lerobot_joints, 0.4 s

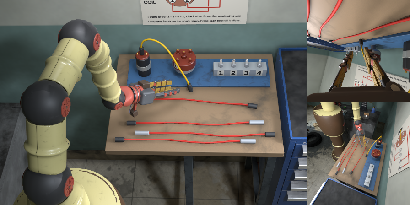R joints 22 29 52 89 -136 54 159, 570 -381 1028, 42 -77 -48, 80 56 -20, 39. Torso joints 442. Camera -588 -288 2455, 61 -1 -79, -11 -99 -7
{"j1.pos": 21.7, "j2.pos": 29.3, "j3.pos": 51.7, "j4.pos": 88.8, "j5.pos": -136.3, "j6.pos": 54.0, "j7.pos": 158.9, "grip.pos": 30, "t1.pos": 442.1}

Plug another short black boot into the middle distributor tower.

{"j1.pos": 29.4, "j2.pos": 33.8, "j3.pos": 50.0, "j4.pos": 85.4, "j5.pos": -152.6, "j6.pos": 49.0, "j7.pos": 160.0, "grip.pos": 30, "t1.pos": 442.0}
